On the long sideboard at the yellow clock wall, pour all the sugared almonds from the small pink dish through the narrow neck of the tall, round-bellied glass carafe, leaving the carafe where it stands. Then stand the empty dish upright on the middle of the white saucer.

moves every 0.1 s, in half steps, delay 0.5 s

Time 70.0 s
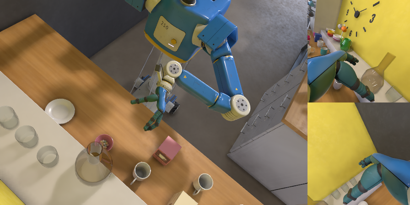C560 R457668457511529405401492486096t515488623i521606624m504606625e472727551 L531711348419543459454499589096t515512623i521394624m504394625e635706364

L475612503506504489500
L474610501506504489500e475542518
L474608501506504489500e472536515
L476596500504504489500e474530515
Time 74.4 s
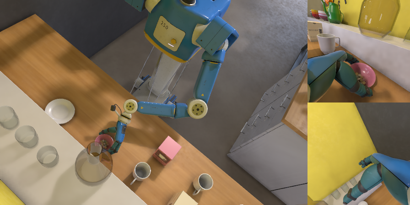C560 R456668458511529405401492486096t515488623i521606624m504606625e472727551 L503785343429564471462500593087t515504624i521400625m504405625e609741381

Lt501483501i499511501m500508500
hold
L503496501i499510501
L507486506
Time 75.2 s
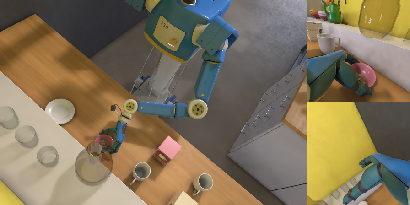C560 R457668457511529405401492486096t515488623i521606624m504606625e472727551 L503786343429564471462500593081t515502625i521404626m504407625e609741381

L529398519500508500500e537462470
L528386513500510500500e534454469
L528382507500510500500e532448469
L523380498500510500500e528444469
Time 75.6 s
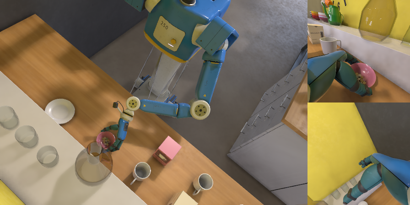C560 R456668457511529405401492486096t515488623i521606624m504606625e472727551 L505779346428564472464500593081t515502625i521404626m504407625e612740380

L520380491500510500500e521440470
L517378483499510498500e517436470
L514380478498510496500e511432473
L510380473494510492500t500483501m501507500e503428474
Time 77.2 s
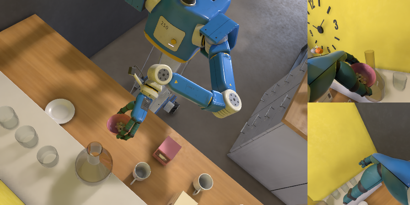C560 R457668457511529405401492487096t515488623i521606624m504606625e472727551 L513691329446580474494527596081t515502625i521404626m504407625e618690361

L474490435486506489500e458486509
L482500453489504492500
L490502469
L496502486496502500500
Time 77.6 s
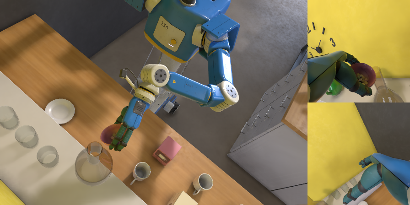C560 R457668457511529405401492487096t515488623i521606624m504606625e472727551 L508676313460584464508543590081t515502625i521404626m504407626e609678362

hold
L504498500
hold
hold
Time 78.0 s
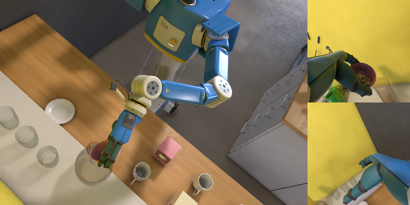C560 R456668457511529405401492487096t515488623i521606624m504606625e472727551 L502674300466584458515549586081t515502625i521404626m504407626e599675364

hold
L505496502
hold
hold
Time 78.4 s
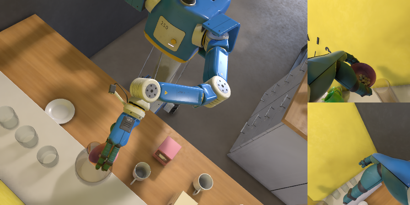C560 R456668457511529405401492486096t515488623i521606624m504606625e472727551 L502674299465584457516550585081t515502625i521404626m504407626e599675364

hold
L504496503496500495500
L501496506491500491500
L497496508485498487500
L496496511481498483500
L494498511477498475500
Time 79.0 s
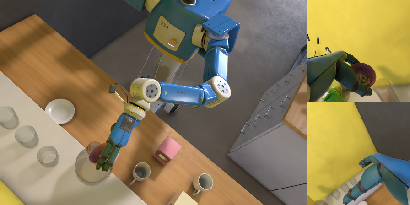C560 R456668457511529405401492486096t515488623i521606624m504606625e472727551 L502674299465584457516550585081t515502625i521404626m504407626e599675364

L493498512474498473500
L492498511473498471500
L492498511473498471500
L494498511473498471500e479492508
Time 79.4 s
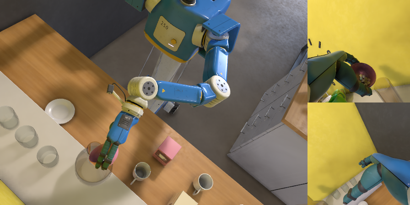C560 R457668457511529405401492487096t515488623i521606624m504606625e472727551 L502674299471582451519555581081t515502625i521404626m504407626e598675365

L493500512473498471500e482492509
L493498512474500473500e484492508
L493502512475500474500
L493500512476500476500
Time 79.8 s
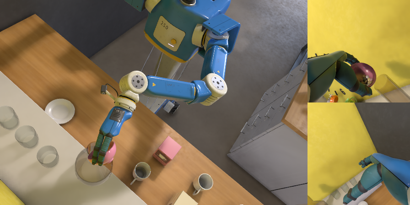C560 R456668457511529405401492487096t515488623i521606624m504606625e472727551 L500674301488576436529564571081t515502625i521404626m504407626e595674366

L494500511479500479500
L496500511481500483500
L498500510483500483500
L497500508484500485500
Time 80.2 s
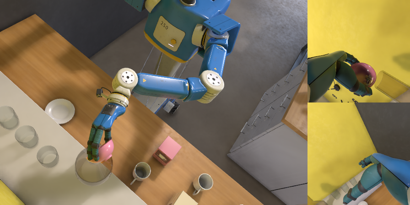C560 R456668457511529405401492487096t515488623i521606624m504606625e472727551 L499675302502563423542569558081t515502625i521404626m504407626e591672367

L499498507487500486500t499483501
L499500507488500488500
L499498507488500488500
L499500507489500490500
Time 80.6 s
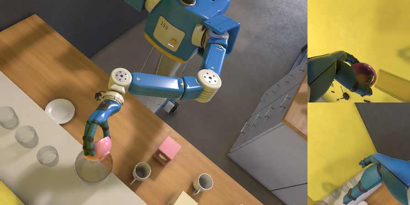C560 R456668457511529405401492487096t515488623i521606624m504606625e472727551 L497675304511550414553571547081t515502625i521404626m504408626e589672368

L499498507489500490500
L501500506488500488500
L501500506488500488500e493496503
L499500507489500490500
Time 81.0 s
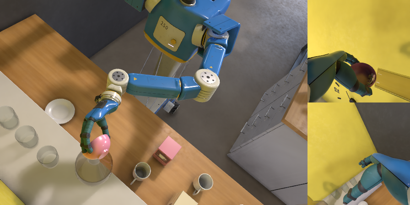C560 R456668457511529405401492486096t515488623i521606624m504606625e472727551 L496675305515540410559569541081t515502625i521404626m504408626e588673368

L499498507489500490500
L498498505488500488500
L498498505488500488500
L499500507488500488500
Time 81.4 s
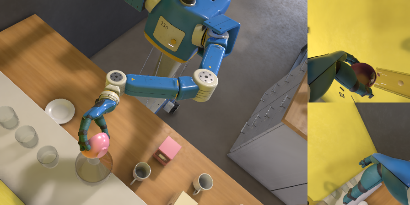C560 R456668457511529405401492486096t515488623i521606624m504606625e472727551 L495675306518531407565568535081t515502625i521404626m504408626e587673369

L501502506489500490500
L501500506489500490500
L500500504488500488500
L500500504488500488500
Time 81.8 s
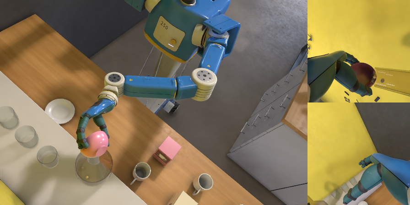C560 R456668457511529405401492486096t515488623i521606624m504606625e472727551 L494675307520521404570565529081t515502625i521404626m504408626e586673369

L500500504489500490500
L501502506489500490500t498483501m502506500
L501502506488500488500
L501502506488500488500
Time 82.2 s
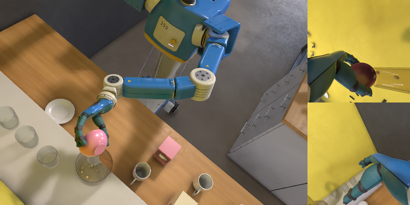C560 R456668457511529405401492486096t515488623i521606624m504606625e472727551 L493676308521512403575561524081t515502625i521404626m504408626e585673370

L502500504488500488500e493496503
L500500504488500488500
L500500504488500488500
L501504506488500488500
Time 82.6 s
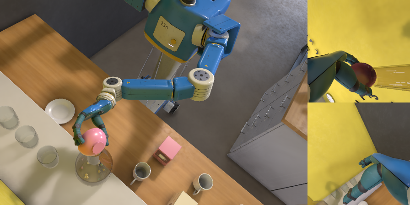C560 R456668457511529405401492486096t515488623i521606624m504606625e472727551 L492677309522502402580557519081t515501625i521404626m505407626e585674370

L502504504488500488500t500484500i498510501m500507499
L502504504490500489500
L502500504491500491500
hold
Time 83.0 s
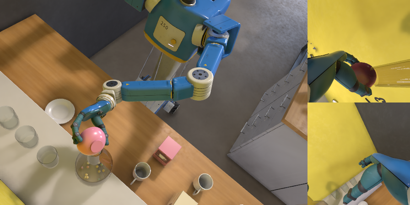C560 R456668457511529405401492486096t515488623i521606624m504606625e472727551 L492677310522491403585551514081t514501625i522404626m505407626e584673370

Lt501483501
hold
L504496500
hold
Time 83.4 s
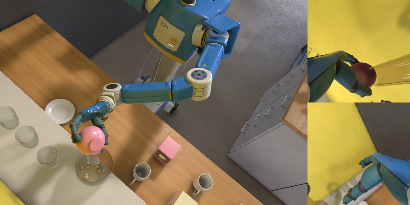C560 R456668457511529405401492486096t515488623i521606624m504606625e472727551 L491678310520482404589545510080t514501624i521405626m505408625e584674370

L506486504504500503500
L507474510508500507500
L509460524513500514500
L511458541517500518500
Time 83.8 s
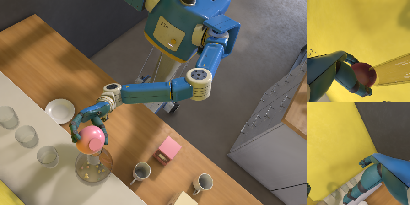C560 R456668457511529405401492486096t515488623i521606624m504606625e472727551 L491678310520480404589544510080t515502624i521405626m505408625e584674370

L507470561523498525500e494480507
L501488572526498527500e483490510
L492508577526500527500e476502511
L488522572526500527500
L484532569528498527500
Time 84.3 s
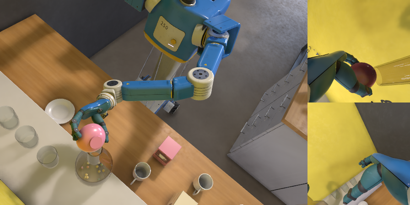C560 R456668457511529405401492486096t515488623i521606624m504606625e472727551 L491675312521486403587548512080t515502624i521405626m505408625e585672370

L483538563528498527500
L481542558528498527500
L481544553526500527500
L480546551526500527500
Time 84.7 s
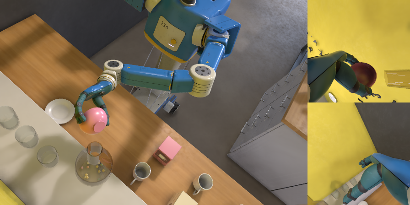C560 R457668458511529405401492486096t515488623i521606624m504606625e472727551 L491673326522507403577559522080t515502624i521405626m505408625e583669371

L477548550527500529500e467532520
L477550546526498527500
L477552544526498527500
L476554542526500527500
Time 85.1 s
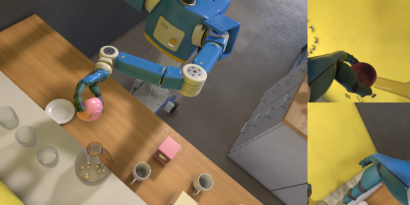C560 R456668457511529405401492486096t515488623i521606624m504606625e472727551 L487682339519531407565567535080t515501624i521405626m505408625e576675374

L477554540527500529500
L478556537526500527500
L477556535526500527500t499483501i500508501m500505500
L474558534528500527500
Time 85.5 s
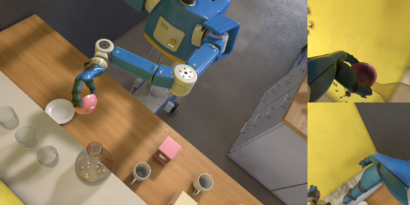C560 R456668457511529405401492487096t515488623i521606624m504606625e471727551 L481695351510553416549571551080t515501624i521405626m505408625e568685379

L475558532526500527500e483538521
L475562532527500529500
L476560529527500529500
L475562527527500529500
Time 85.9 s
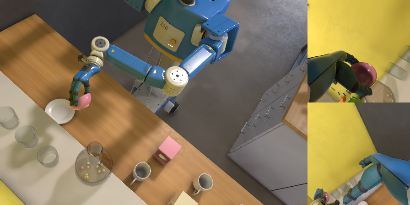C560 R456668457511529405401492487096t515488623i521606624m504606625e471727551 L475708359498569428535568564080t515501624i521405626m505409625e564695383

L475562527526500527500
L474564525526500527500
L474564525527500529500
L477564522527500529500
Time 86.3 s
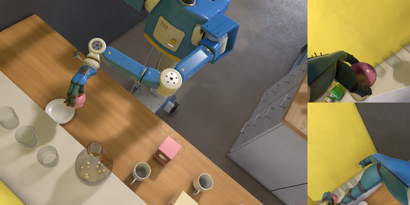C560 R456668457511529405401492487096t515488623i521606624m504606625e471727551 L469719365485579441524561576080t515501624i521405626m504408625e562701385

L476566520526500527500e503540521
L476568520526500527500e502538523
L477566517527500529500e504538522
L477570517527500529500t502484501e505542524
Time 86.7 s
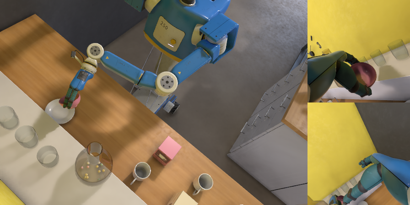C560 R456668457511529405401492486096t515488623i521606624m504606625e471727551 L462734371469585457513548587080t514501624i521405626m504408625e561711390

L479570516526500527500e505540524
L481572516526500527500e506540526
L482570513526500527500e505536529
L485566509520500524500e498524525
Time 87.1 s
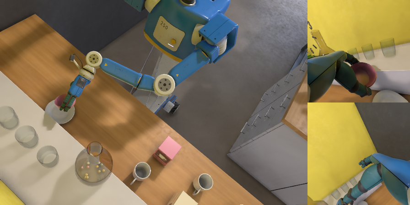C560 R456668457511529405401492487096t515488623i521606624m504606625e471727551 L456748376453584473505533594079t514501624i521405626m504408625e562720394

L487558510515500517500e491506518
L492546506509500509500e485492511
L494532505504500505500e483486510
L499516503e486488507
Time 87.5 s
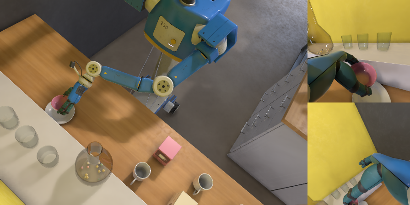C560 R456668457511529405401492486096t515488623i521606624m504606625e472727551 L449765380435575491499512599080t515501624i521405626m504408625e564731400

L503502501e493494503
Le496498502
hold
hold
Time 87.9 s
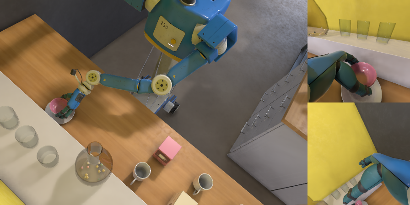C560 R456668457511529405401492487096t515488623i521606624m504606625e472727551 L446776382428569498499502600079t515501624i521404626m504408625e563731403

hold
L503498501499500498500
L504502503497500495500
L504504503498500492500e483484506
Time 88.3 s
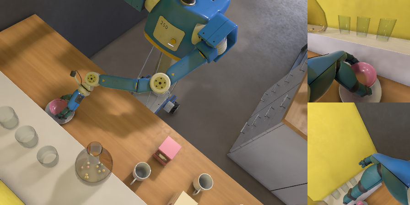C560 R456668457511529405401492486096t515488623i521606624m504606625e472727551 L445779383427569498499502600079t515501624i521404626m504408625e562730403

L504506503498498490500e480480509
L501504502498498490500
L502506504499500489500e481484516
L504506503499500494500
L504506503i499510501e486488509
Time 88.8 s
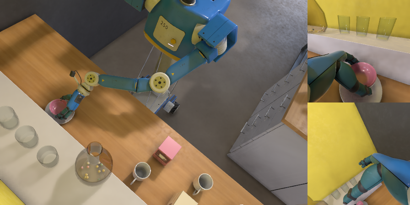C560 R456668457511529405401492487096t515488623i521606624m504606625e472727551 L446780383430571497499503600079t515501624i521404626m504408625e561729404

L505508502e489490505
L504504498500500500500e490490507
L504504498e493496508
hold
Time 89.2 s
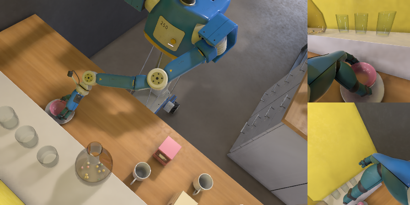C560 R456668458511529405401492487096t515488623i521606624m504606625e472727551 L445782383434575496498504600079t515501624i521404626m504408625e558727406

L504494500
hold
L503496501
hold
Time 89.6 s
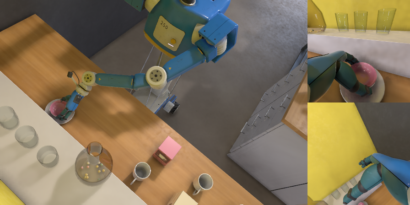C560 R456668458511529405401492487096t515488623i521606624m504606625e472727551 L445784383435576496498504600079t516501624i521405626m504409625e556725406

hold
hold
Lt499489501i499506501m501504500
L504494500t500497500i500502500m500501500
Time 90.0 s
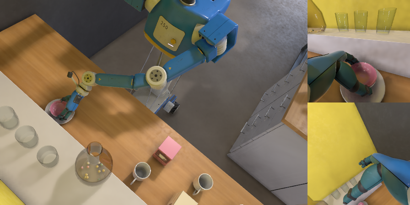C560 R456668457511529405401492486096t515488623i521606624m504606625e472727551 L445784383435576496498504600079t516501624i521405626m504409625e556724406

Lt500501500i500499500m500499500
L509490500t500503500i500497500m500496500
L514480502t500505500i500498501m500493500
L521466501t501511499i500492499m500485500e515488466
L531448501t500509499m500489500e525482451
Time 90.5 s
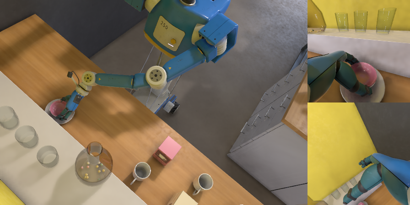C560 R456668458511529405401492486096t515488623i521606624m504606625e471727551 L445784383435576496498504600079t516501624i521405626m504409625e556724406

L541430503t500504499e534478440
L548414504e538474436
L548402504e535464439
L544404504
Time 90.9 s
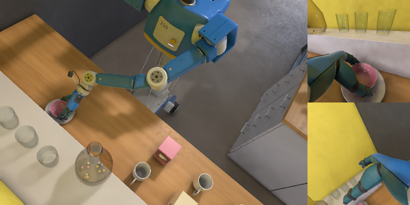C560 R456668458511529405401492486096t515488623i521606624m504606625e471727551 L446782383435576496498504600087t515505624i521401626m504404625e558724404

L537418503
L526440503
L517458503
L510478502
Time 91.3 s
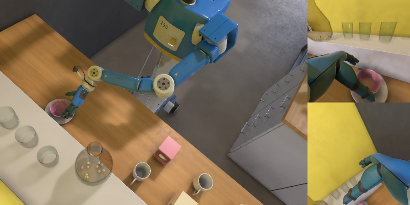C560 R456668457511529405401492486096t515488623i521606624m504606625e472727551 L453770384435576495498504600096t516513623i521395624m504394626e565720392

hold
hold
hold
hold
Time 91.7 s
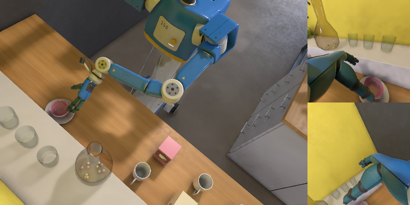C560 R457668457511529405401492486096t515488623i521606624m504606625e472727551 L461753384435576496498504600096t516513623i521395624m504394626e571714382

hold
hold
hold
hold
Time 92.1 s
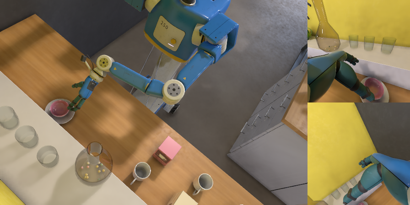C560 R456668458511529405401492486096t515488623i521606624m504606625e472727551 L462751384435576496498504600096t516513623i521395624m504394626e571714382

hold
hold
hold
hold
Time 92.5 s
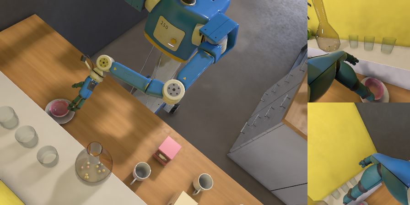C560 R456668458511529405401492486096t515488623i521606624m504606625e472727551 L462751384435576496498504600096t516513623i521395624m504394626e571714382

hold
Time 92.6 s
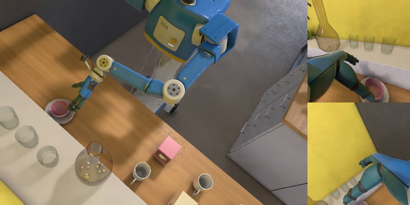C560 R456668458511529405401492486096t515488623i521606624m504606625e472727551 L462751384435576496498504600096t516513623i521395624m504394626e571714382

hold
hold
hold
hold
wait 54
done
